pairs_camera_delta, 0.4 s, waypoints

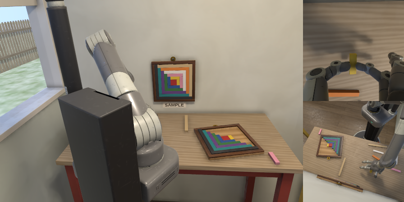R -81 109 1417, 25 85 47, 93 -7 -36, 12, tips 0 -20 158, 30 105 171, 0 15 160, -30 105 170. Base. Camera 1573, -6 -91 -40

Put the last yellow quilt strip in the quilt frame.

position x=+103 y=+9 z=-35 rotation rx=+0.5 ry=+12.6 rz=+5.3 grip=-12 thumb thumb_x=+0 thumb_y=+2 thumb_z=-1 index index_x=+0 index_y=-1 index_z=+0 middle middle_x=+0 middle_y=-4 middle_z=-2 ring ring_x=+0 ring_y=+0 ring_z=+0 | base forward=+0 left=+0 turn_left=+0.0
